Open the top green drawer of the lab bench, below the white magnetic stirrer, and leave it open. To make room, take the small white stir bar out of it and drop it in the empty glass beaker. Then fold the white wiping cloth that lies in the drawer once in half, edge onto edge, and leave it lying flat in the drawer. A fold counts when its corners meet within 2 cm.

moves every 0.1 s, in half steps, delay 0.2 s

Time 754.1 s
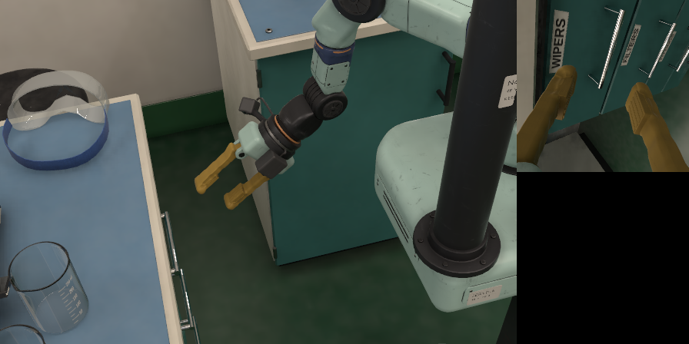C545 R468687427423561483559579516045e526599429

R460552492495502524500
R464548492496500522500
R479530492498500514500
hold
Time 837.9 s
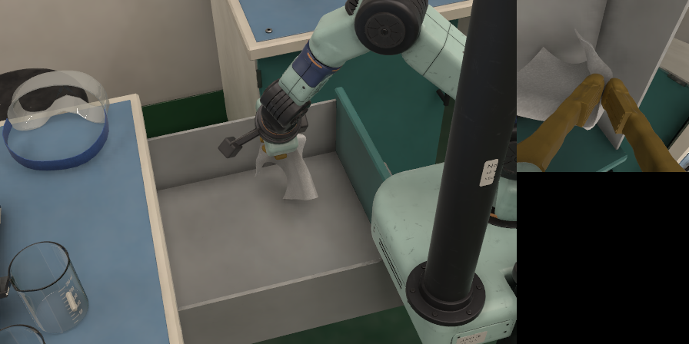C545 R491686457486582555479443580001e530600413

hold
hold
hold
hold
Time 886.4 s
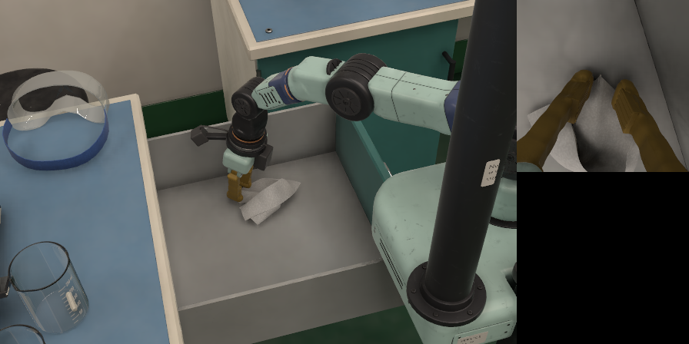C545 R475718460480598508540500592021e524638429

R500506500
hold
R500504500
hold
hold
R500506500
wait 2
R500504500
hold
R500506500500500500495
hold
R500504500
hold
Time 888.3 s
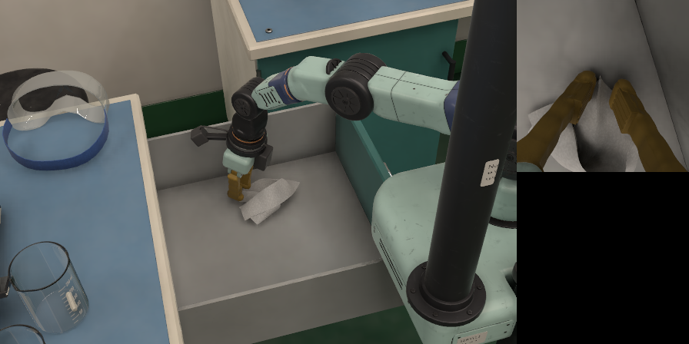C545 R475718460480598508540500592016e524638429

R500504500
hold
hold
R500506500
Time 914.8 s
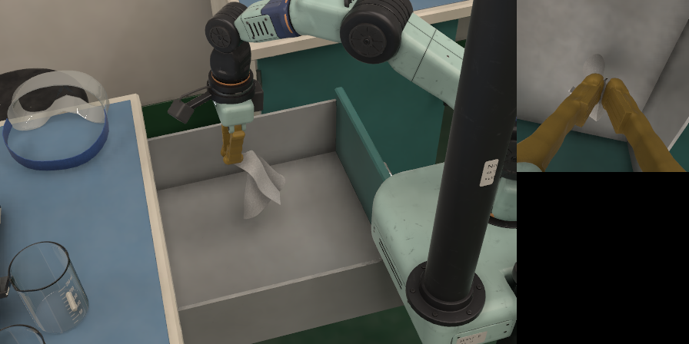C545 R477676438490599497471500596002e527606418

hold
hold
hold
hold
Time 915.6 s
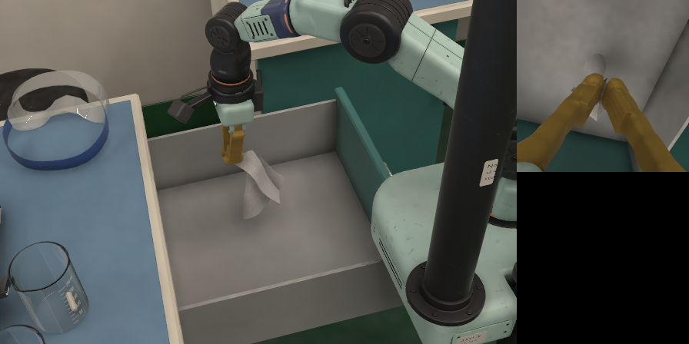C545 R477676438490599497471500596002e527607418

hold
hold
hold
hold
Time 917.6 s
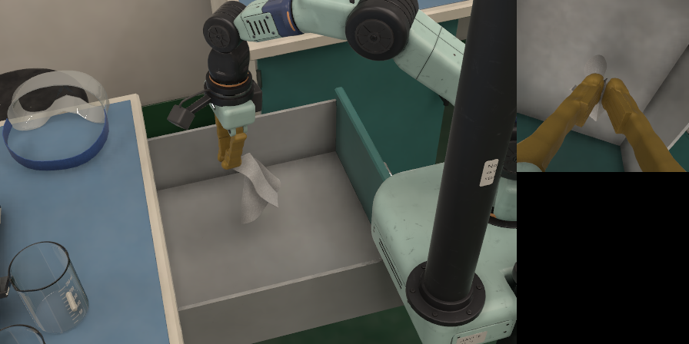C545 R476673432489599495459500591002e528603415

R498494490500494500500
R498494490499494502500
R498494490499494502500
R499492488500492500500
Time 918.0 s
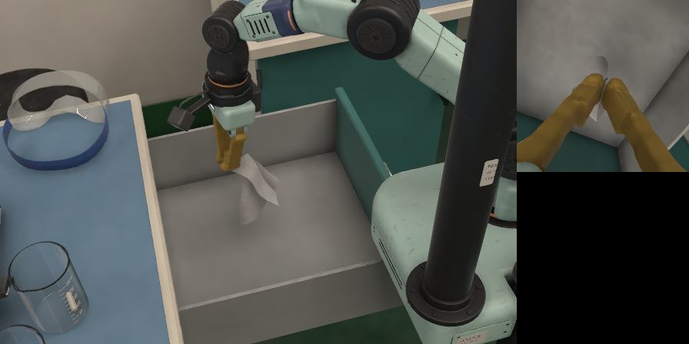C545 R476671430489599494455500589002e528603414

R499492488500492500500
R499494488499494502500
R501494489499494502500
R500492491500494500500
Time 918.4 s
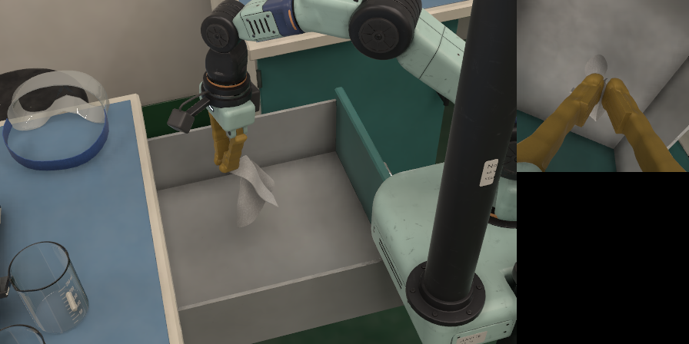C545 R475670428489599493450500587002e529602413

R500492491498494499500
R499494488497492501500
R499496488499492502500
R499494488500492500500
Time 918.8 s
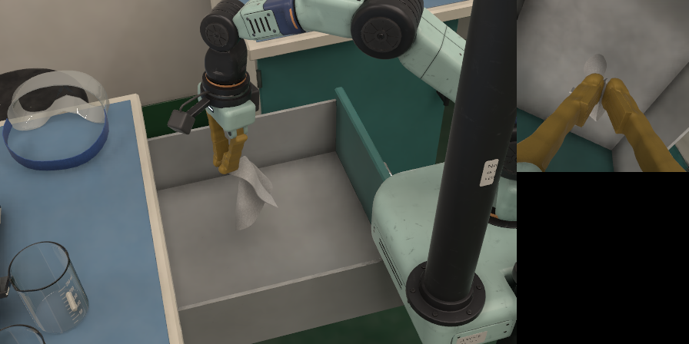C545 R475668426489599492446501584002e529601412

R500494487500494500500
R499494488499494502500
R499496488499492502500
R499496488500492500500
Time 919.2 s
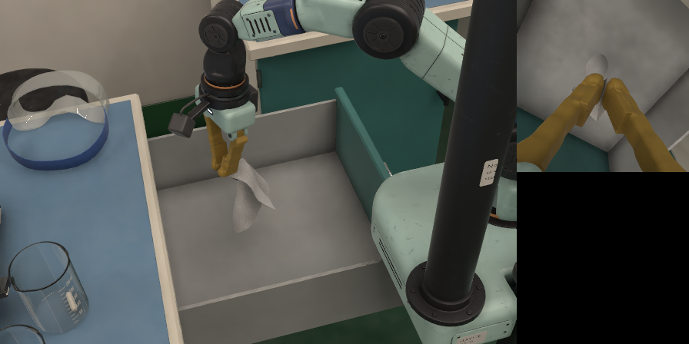C545 R475667423488599492442500582002e529600411

R499496488500492500500
R501496489498492499500
R500496491497492501500
R501496489499490502500
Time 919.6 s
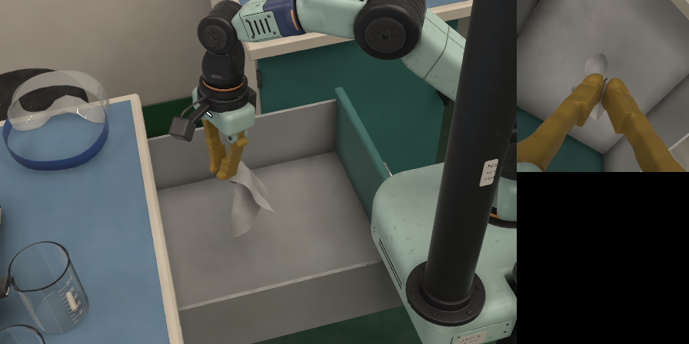C545 R475667420489599491437500578002e529600410

R501496489499490502500
R501494489500492500500
R499494488500492500500
R500496487500490500500
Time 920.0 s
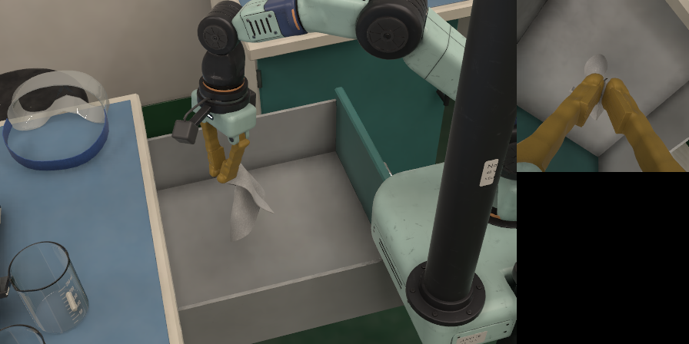C545 R475666418488599489432500574002e530599410

R502498487500490500500
R502498487497490501500
R502496487497490501500
R501496489500490500500
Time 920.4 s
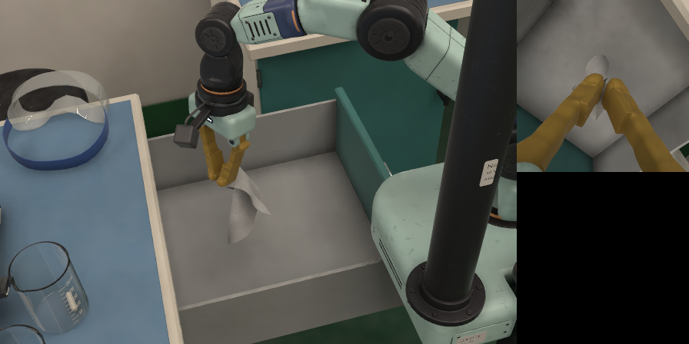C545 R475665416489599488428500569002e530599409

R501496489500492500500
R501496489500492500500
R502496487499490502500
R502496487499490502500
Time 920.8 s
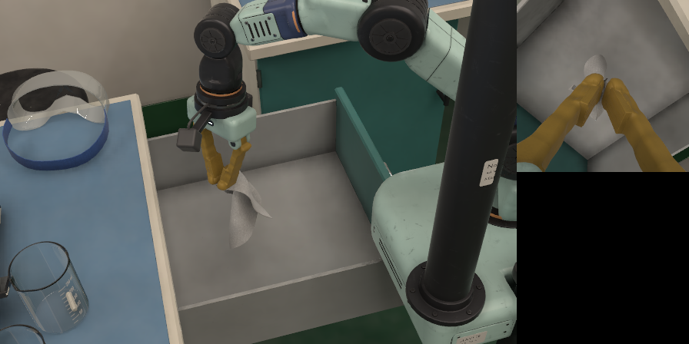C545 R475664413490599487423500564002e530598408

R501496489497490501500
R499496488498490499500
R499498488500490500500
R499498488500492500500
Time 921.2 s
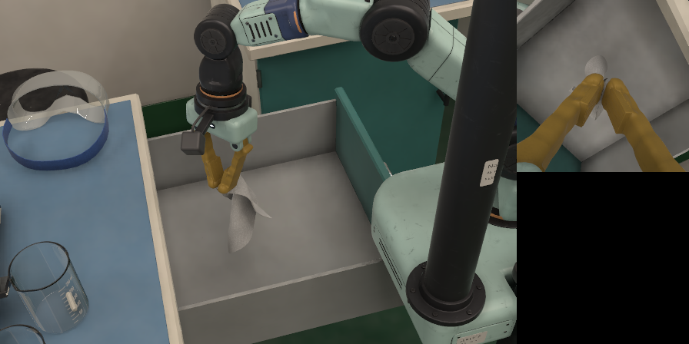C545 R475663411490598485419500558002e530598407

R500496487499492502500
R502496487499490502500
R501496489500490500500
R501498489498490499500
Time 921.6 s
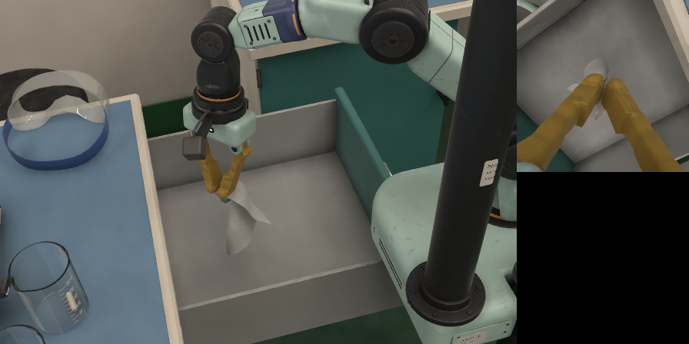C545 R474663408490598485415500553002e530598406

R499498488498490499500
hold
hold
hold
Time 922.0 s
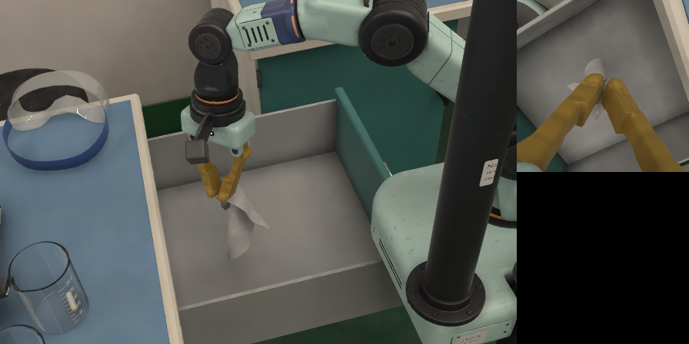C545 R474662406492598484412501547002e529598405

hold
hold
hold
hold
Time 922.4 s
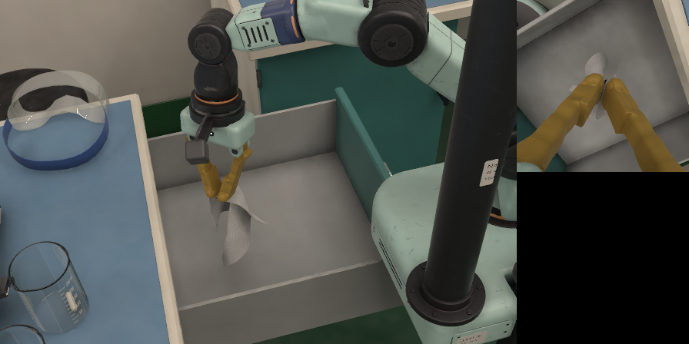C545 R474662406492598483412501547002e529598405

hold
R501500498
hold
hold
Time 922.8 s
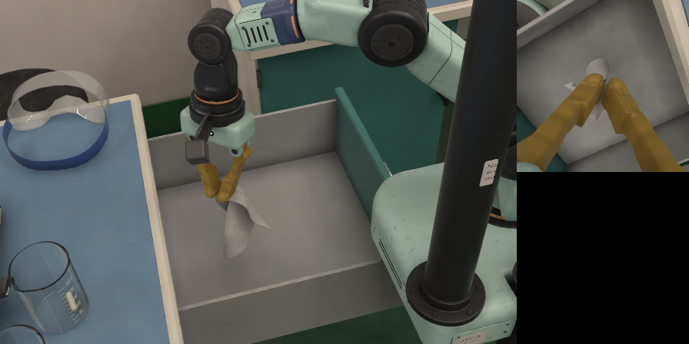C545 R474662406492598484412501547002e529598405

hold
hold
hold
hold
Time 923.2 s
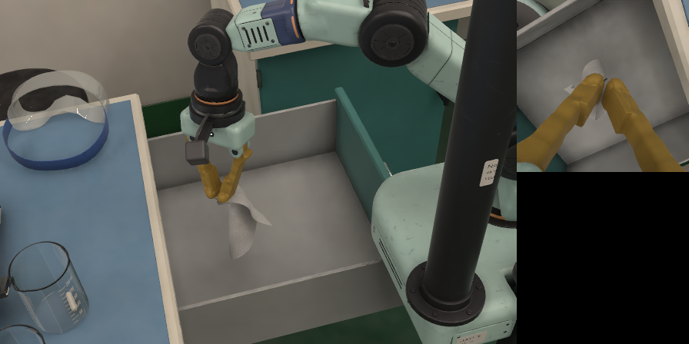C545 R474662405492598484412501547002e529598405

hold
hold
hold
hold
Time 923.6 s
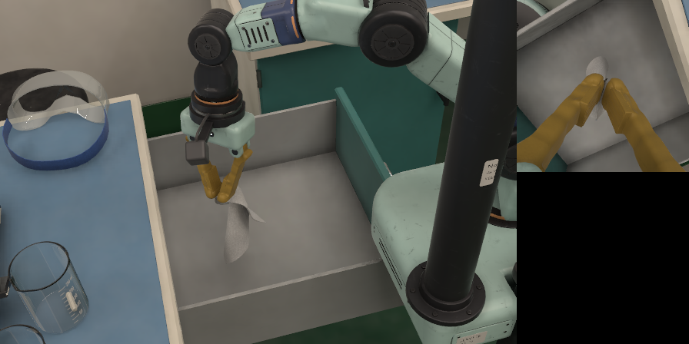C545 R474662405492598484412501547002e529598405

hold
hold
hold
hold
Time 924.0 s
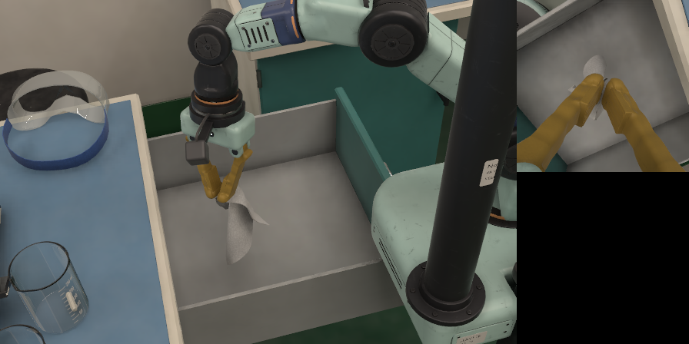C545 R474662405492598484412501547002e529598405

hold
hold
hold
hold
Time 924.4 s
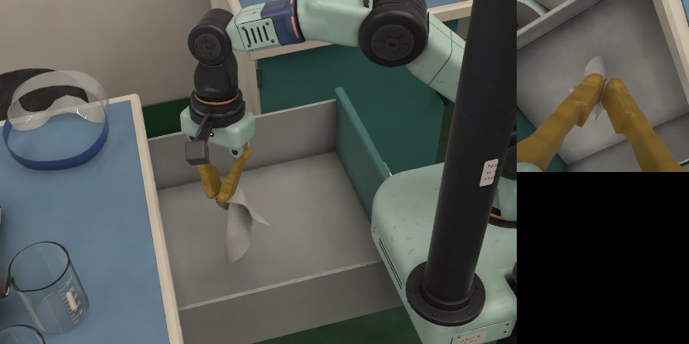C545 R474662405492598484412501547002e529598405

hold
hold
hold
hold
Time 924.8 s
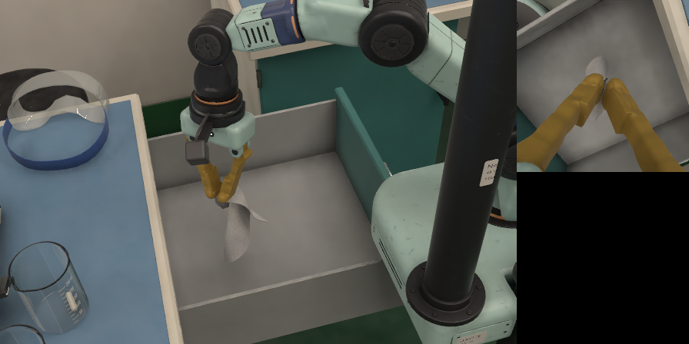C545 R474662405492598484412501547002e529598405

hold
hold
hold
hold
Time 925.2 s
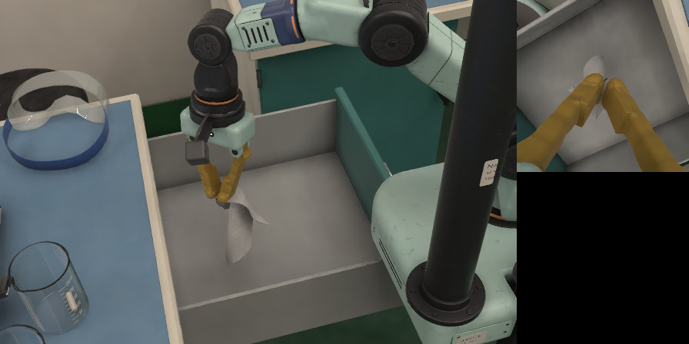C545 R474662405492598484412501547002e529598405

hold
hold
hold
hold
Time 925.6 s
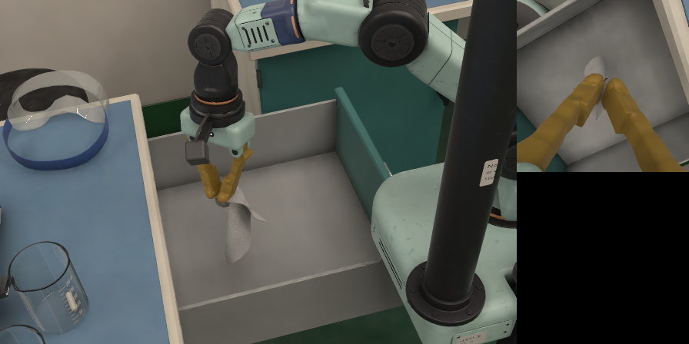C545 R474662405492598484412501547002e529598405

hold
hold
hold
hold
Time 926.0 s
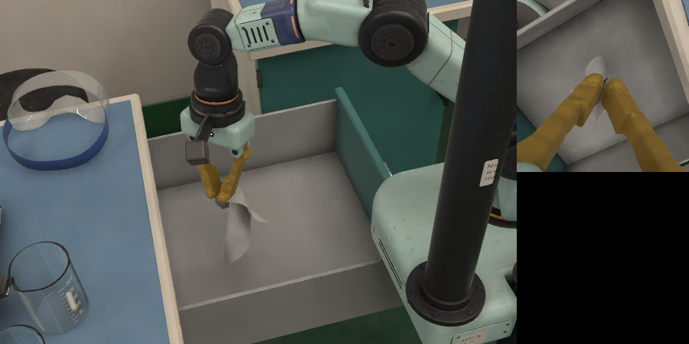C545 R474662405492598484412501547002e529598405

hold
hold
hold
hold
